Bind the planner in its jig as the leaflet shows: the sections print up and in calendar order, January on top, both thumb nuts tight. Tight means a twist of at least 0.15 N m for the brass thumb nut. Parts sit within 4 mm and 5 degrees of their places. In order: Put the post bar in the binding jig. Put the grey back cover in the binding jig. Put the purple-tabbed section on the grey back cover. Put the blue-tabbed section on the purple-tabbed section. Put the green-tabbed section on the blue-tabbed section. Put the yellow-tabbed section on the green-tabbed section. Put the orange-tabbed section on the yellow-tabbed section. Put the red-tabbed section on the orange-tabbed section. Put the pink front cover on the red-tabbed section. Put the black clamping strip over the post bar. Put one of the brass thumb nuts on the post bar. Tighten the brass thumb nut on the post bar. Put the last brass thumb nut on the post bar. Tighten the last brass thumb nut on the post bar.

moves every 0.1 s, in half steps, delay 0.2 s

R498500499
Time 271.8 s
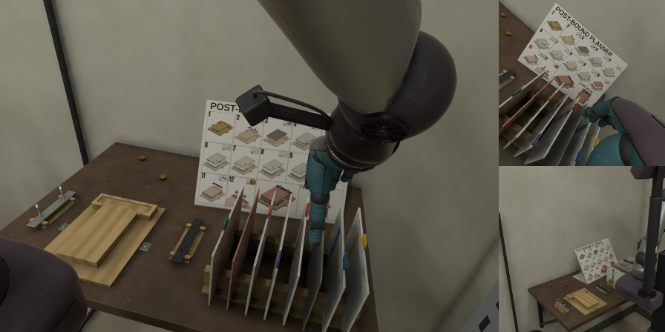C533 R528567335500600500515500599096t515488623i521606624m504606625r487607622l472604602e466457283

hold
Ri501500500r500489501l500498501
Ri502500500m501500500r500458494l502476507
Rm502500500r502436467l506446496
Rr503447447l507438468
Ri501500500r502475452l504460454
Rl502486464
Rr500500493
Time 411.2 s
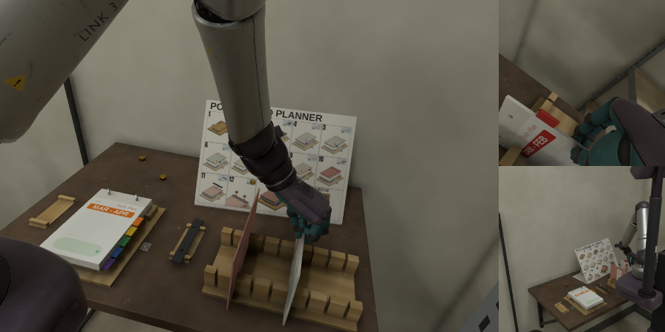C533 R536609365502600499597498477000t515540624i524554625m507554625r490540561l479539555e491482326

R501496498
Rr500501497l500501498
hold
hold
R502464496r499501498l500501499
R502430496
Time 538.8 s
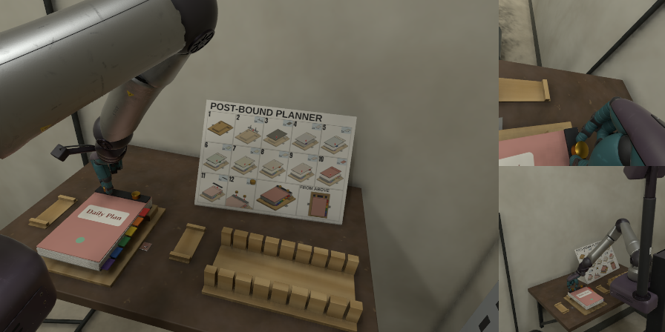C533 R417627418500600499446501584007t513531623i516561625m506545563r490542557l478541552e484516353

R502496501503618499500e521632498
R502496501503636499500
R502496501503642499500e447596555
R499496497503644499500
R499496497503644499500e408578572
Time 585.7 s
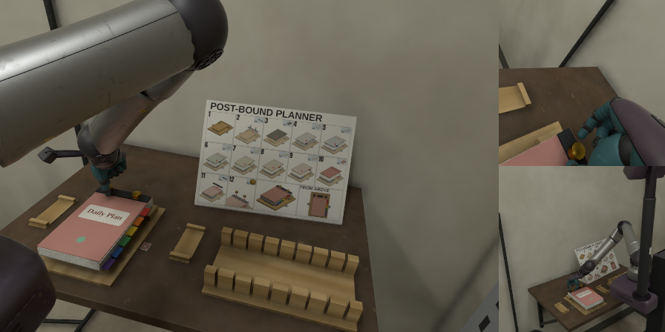C533 R417627418497600507459493591017t515524624i515569625m506543574r490541565l479539559e483515354

R502496496500464500500t500498501i500502501m500500501l500500501
hold
hold
Rt500499500
hold
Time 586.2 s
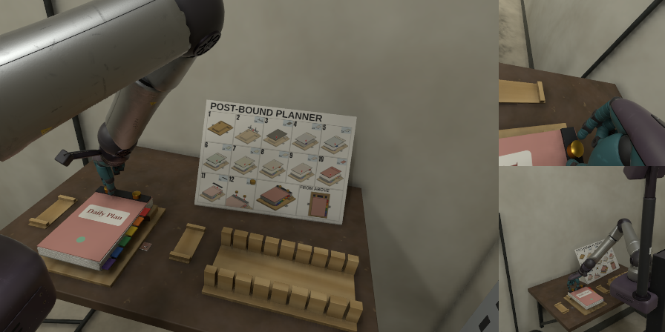C533 R418627418496600506440493580018t515524624i515569626m507543574r490541566l478539560e482511354

hold
R500502500
R499504502500502500500t500505500i500493499
hold
Ri500494500
Rt500504500i500496500
Rt500504500i500501500
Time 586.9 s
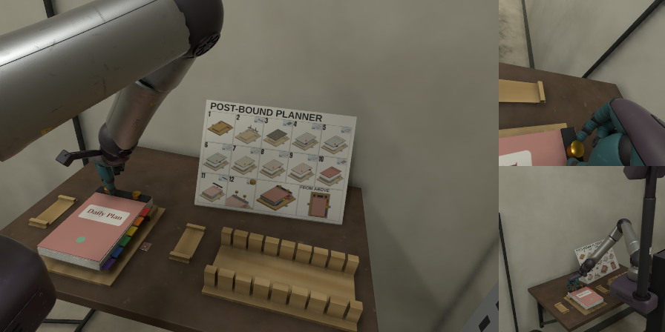C533 R418627418496600506441493580011t515527624i515564625m507543574r490541566l478539560e481512354

Rt500505500
Rt500503500
Rt500505499i500493499m500500499l500500499
Rt500509497i501488497m500500497r500500498l501500498
Rt501513496i502485496r500500497l501500497
Ri502487496m500500497
Ri502487496m500500497r500500497l501500497
R499500497m500500497r500500497
Rt502517495i503484495m500500497l501500498
Rt503528489i505473488m500500497r500500497l500500498
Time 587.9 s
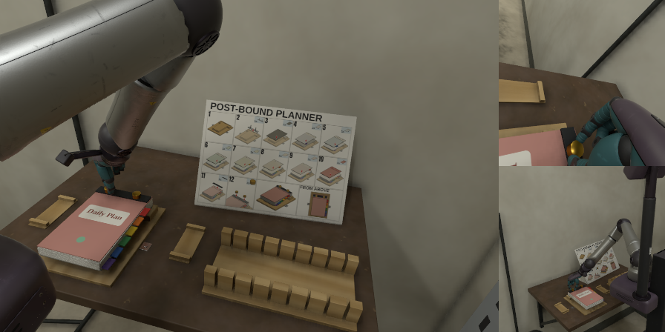C533 R418627419496600505441493580008t515530624i515562625m507544570r490541562l479539556e481512354

Rt504536483i507466482m500500497l500501498
Ri506465482m500500497r499500497
R499500497500502500500t504536483m500500497r499501498l500501498
R499500497500514500500i507465482
R499500497500528500500m500501498r500501498l500501499
R499500497500540500500e512520497
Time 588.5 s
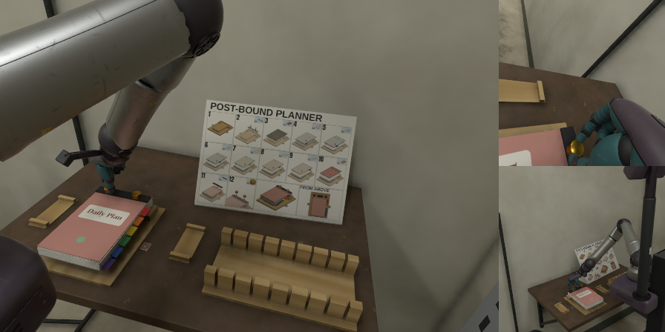C533 R418627419496600506442493581006t515532624i516561625m507544564r490541558l479540552e481512354

R499500497500546500500
R499498497500550500500t507535484r500502499l500501499
R499498497500548500500
R501498498500536500500t510529488i505472487m500500499
Rt510522492i503478491
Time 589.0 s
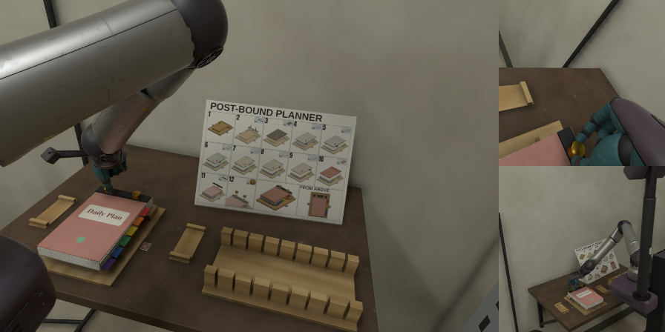C533 R417627418497600506468493595006t510532624i516561625m507545563r490543556l478542551e483516354

Rt511524491i504476490
Rt512528489i505473488
Rt512532487i506470486
Rt509534484i507467483
R497500497500502500500t509535483i507466482
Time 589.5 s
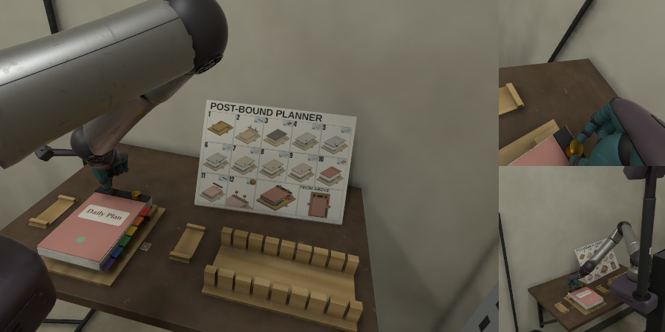C533 R418627419498600506477493597006t513532624i516561625m507545562r490543556l478542551e483517354

R495500496500510500500e504514502
R495500496500520500500e499520506
R495498496500530500500
R494498495500532500500
R491498496502524501500
hold
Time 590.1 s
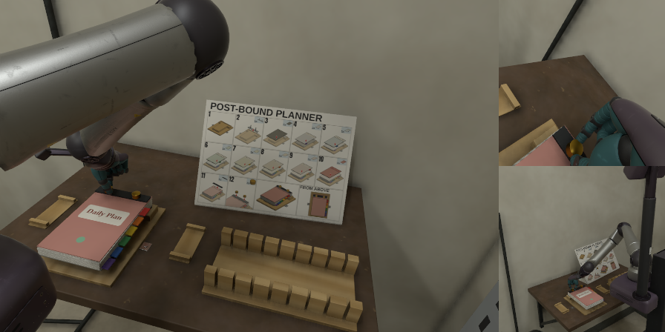C533 R419627419499600507487493599005t513533623i516560625m507545562r490543556l478542551e483519355

Rt511533484
hold
hold
R490498498500512500500
R488498497500524500500
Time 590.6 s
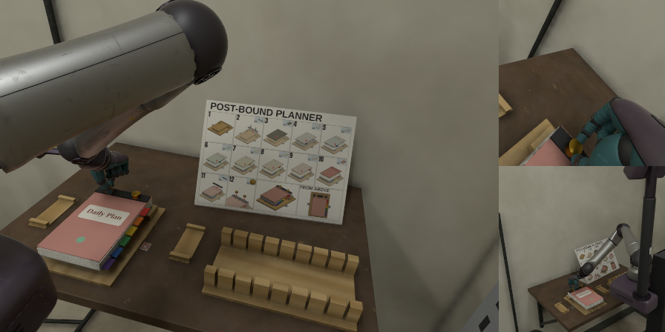C533 R418627418500600507495493600004t512533623i516560625m507545562r490543556l478542551e483521356

R488498497500524500500t513534484
hold
hold
R488498497499502502500
hold
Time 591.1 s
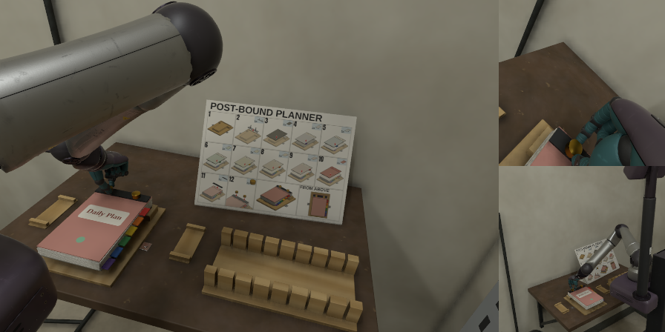C533 R419627418501600507507493599003t512533623i516560625m507545562r490543556l478542551e481522358

R486498498
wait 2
R490496498
R494496499t511525490i505475488
Rt504509497i502491497
Rt500499500i500501500
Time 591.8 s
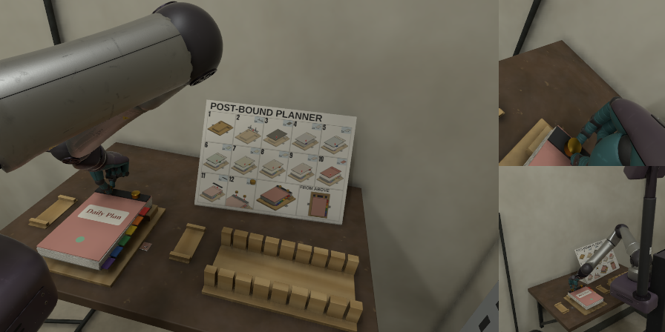C533 R419627418501600507508493599003t513534623i516560625m507545562r490543556l478542551e481522358

Rt499497500i499503500
Rt500496500i499504500
Rt503489500i500511500m500499505r500498504l500498504
Rt504488501i500512500m500499504l500499503
Rt503491501i500507500m499499508r500498507l501498506
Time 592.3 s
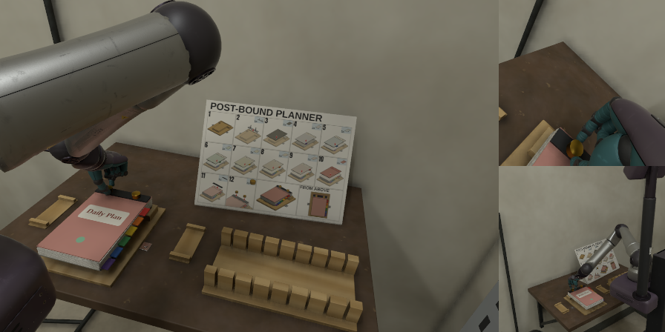C533 R418627418500600507507493600012t512528623i515566625m507544563r490543556l478541551e481522358

Rt501498501m499499507r500500504
Rm500500506r500500504l500500503
Rt500502500i500499500m500500504l500500502
Rr500500502l500500502
Rr500500502
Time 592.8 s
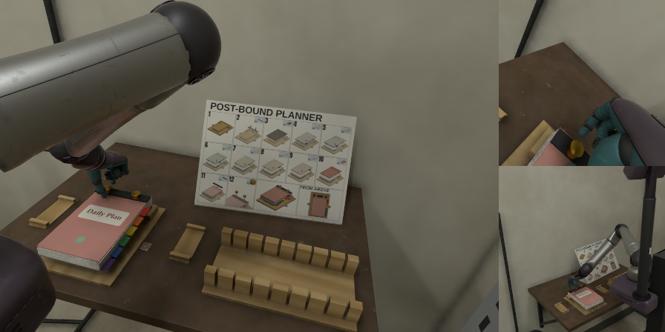C533 R418627418500600507507493600022t515521625i515573625m506543573r490541564l478540558e481522358

hold
Rr500499501
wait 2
R501498498500484500500t500503500i500497500e511498490
R501498498500468500500t501508499i501493499m500501498r500500498l501500499
R501498498500456500500t500503500i500498500m500501500r499500500l501500500
R501498498500450500500m500500501r500500501l500500501
R499498497500448500500t499496501m500500502
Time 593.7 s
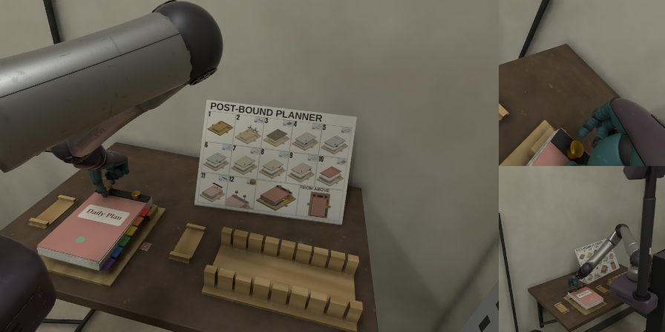C533 R418627419500600507498493600016t516525624i516569625m506543573r490540565l479539559e482520356

R500498496500448500500t500498500
R500496496502448501500
R500496496500448500500i500499500
R499496497500448500500
R499498497500450500500
